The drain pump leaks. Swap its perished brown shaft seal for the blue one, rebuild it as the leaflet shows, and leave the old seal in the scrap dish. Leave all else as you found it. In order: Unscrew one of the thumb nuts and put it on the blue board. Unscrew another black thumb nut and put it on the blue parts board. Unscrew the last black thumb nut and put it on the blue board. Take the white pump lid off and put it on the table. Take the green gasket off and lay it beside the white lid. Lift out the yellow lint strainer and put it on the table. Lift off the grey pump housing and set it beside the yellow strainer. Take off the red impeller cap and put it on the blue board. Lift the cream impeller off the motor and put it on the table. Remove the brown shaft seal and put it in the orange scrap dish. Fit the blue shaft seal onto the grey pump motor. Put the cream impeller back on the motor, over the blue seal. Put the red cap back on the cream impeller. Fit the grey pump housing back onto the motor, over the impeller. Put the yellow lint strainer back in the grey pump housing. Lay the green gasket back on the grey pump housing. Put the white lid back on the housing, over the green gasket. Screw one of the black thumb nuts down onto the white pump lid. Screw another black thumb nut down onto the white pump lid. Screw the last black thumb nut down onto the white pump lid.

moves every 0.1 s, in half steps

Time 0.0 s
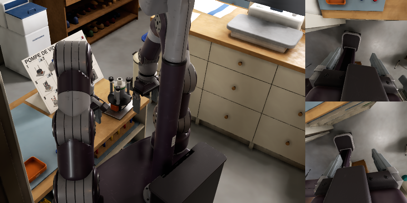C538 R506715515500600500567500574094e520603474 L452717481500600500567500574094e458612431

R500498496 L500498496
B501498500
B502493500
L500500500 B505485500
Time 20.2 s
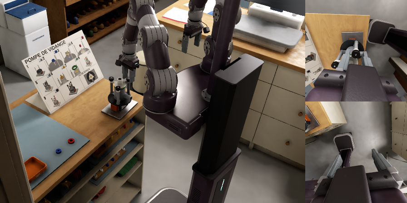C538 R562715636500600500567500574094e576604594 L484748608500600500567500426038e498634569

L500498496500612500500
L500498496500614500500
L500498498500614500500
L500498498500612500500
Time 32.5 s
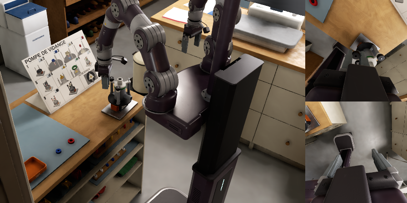C538 R561715636500600500567500574094e576604594 L457744582501600500511499599024e482629553

L426542427500530502500
L422540429500532502500
L418540426500532502500
L418542424500530504500
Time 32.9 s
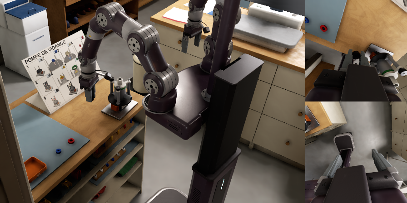C538 R561715636500600500567500574094e576604594 L440753567501600501533499594024e470635546

L420544424500530504500
L422544429500532502500
L421544431498532502500
L422544429498530504500
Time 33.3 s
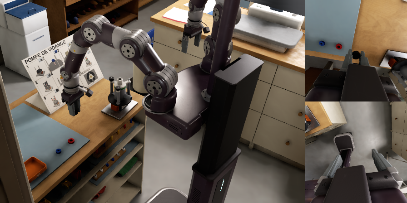C538 R561715636500600500567500574094e576604594 L423763552501600500554499584024e457645538

L424542427500530504500
L426540425500532502500
L426542427500532502500
L425546431500530502500
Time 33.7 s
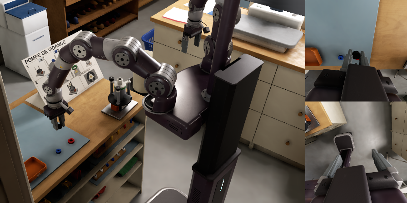C538 R561715635500600500567500574094e576604594 L407772537501600501572499569024e448657527

L425548433500530502500
L431550436500532504500
L449548450500532504500
L467544468498530504500
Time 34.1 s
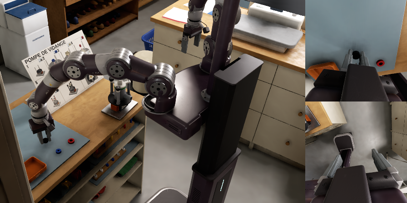C538 R561715635500600500567500574094e576604594 L394783525501600501586499551024e442673519

L485532486498522504500
L498520498500514502514
L504508500
hold
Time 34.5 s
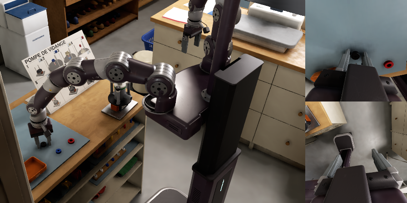C538 R561715635500600500567500574094e576604594 L393787524500600500590500543038e441679518

hold
hold
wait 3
L504498502
hold
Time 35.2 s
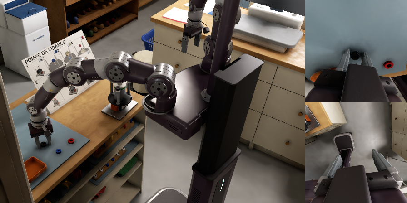C538 R561715635500600500567500574094e576604594 L394787524500600500590500543038e441679518

hold
L502496500
hold
L502494500500502500500
L504472502500510500500
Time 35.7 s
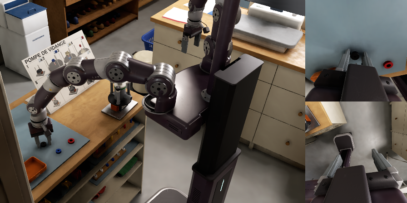C538 R561715635500600500567500574094e576604594 L393786525500600500590500543038e441679518

L509448509500516500500
L525436531500520500500
L544438551500522500500
L559446565500522500500
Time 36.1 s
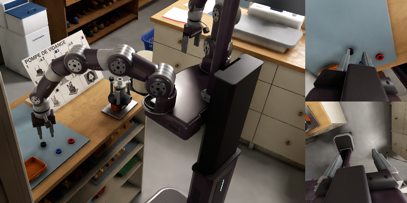C538 R561715635500600500567500574094e576604594 L398775530500600500595500530038e443665522

L566454574500520500500
L567456580500520498500
L567454582500522498500
L569450580500522498500
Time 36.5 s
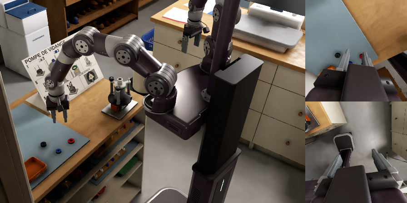C538 R561715636500600500567500574094e576604594 L410767545499600500599501517038e451652532

L572450577500522498500
L572452575500522498500
L572458575500520498500
L569458578500520498500
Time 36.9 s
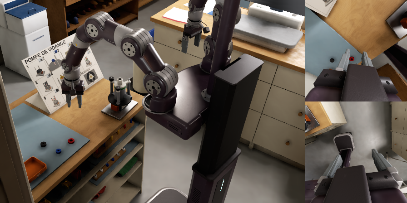C538 R561715636500600500567500574094e576604594 L426756563499600500600501500038e461642542

L567454580500522498500
L567452580502522498500
L567452578502522498500
L569452580500522498500
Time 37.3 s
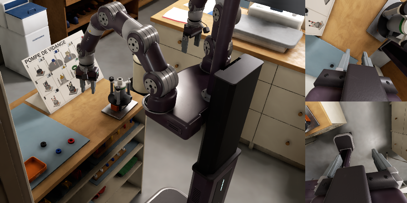C538 R561715636500600500567500574094e576604594 L440747580499600500599501484038e472635550

L569454582500522498500
L567458580500522498500
L566468578502520498500
L562484574502520498500
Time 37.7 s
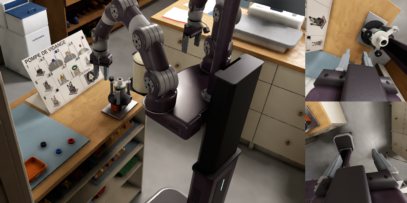C538 R562715636500600500567500574094e576604594 L454738597500600500595500469038e483632557

L555500565500522498500
L537518543500522500500
L520532518502520500500
L507526505502514498500
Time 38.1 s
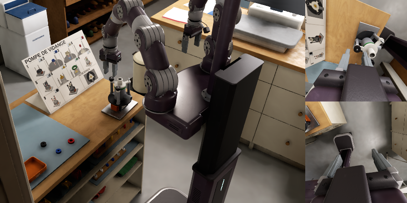C538 R562715636500600500567500574094e576604594 L462742607500600500589500455038e487636564

L502514498502508498500
hold
hold
hold
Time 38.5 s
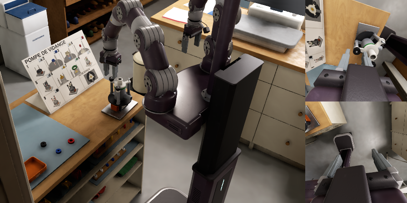C538 R562715636500600500567500574094e576604594 L462744607500600500587500451038e486637564

hold
L500500498
L498500496
hold
hold
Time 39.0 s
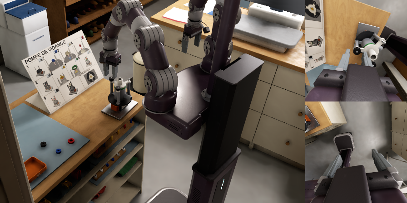C538 R562715636500600500567500574094e576604594 L462744607500600500587500451038e486637564

hold
L503512494500514502500
L505524493500526502500
L505524494500530500500
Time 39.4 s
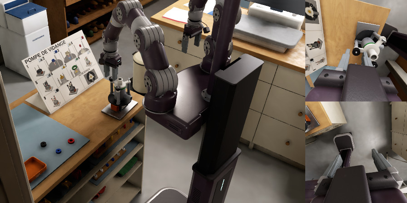C538 R562715636500600500567500574094e576604594 L462746606500600500584500446038e486639565

L500516498500528500500
L500508498500518500500
hold
L500498496500502500500
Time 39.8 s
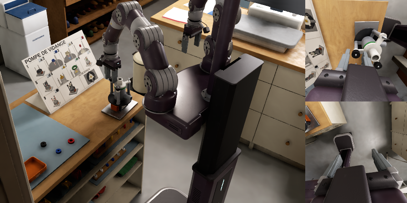C538 R562715636500600500567500574094e576604594 L463749606500600500574500433038e486640566

L500498496500500500462
hold
hold
L502498496
